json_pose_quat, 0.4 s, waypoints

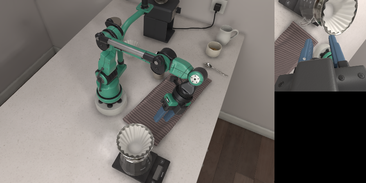R 282 -115 262, -32 -34 -88, -59 -65 47, 30. Camera 366 -446 841, -27 53 -80, 89 46 0
{"arm": {"position": [0.282, -0.115, 0.262], "rotation": [0.225, 0.905, -0.350, -0.089], "gripper": 0.030}}

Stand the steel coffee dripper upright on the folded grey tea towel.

{"arm": {"position": [0.287, -0.133, 0.264], "rotation": [0.228, 0.906, -0.346, -0.087]}}
